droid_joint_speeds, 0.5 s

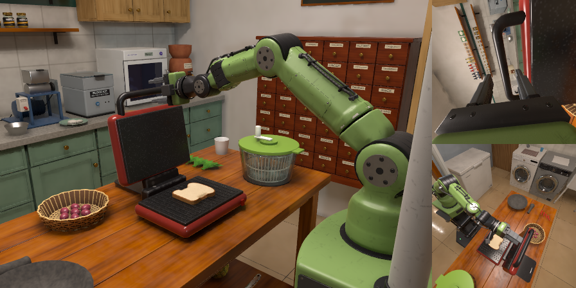R joints 5 50 -8 69 -11 -19 -90, 747 -64 374, 98 0 -18, -18 0 -98, 50. Torso joints 329. Camera -120 688 559, 61 -74 -30, -77 -64 0

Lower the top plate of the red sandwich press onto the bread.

[0.02, 0.39, 0.02, -0.77, 0.05, 0.37, 0.09, 0.47, 0.000]
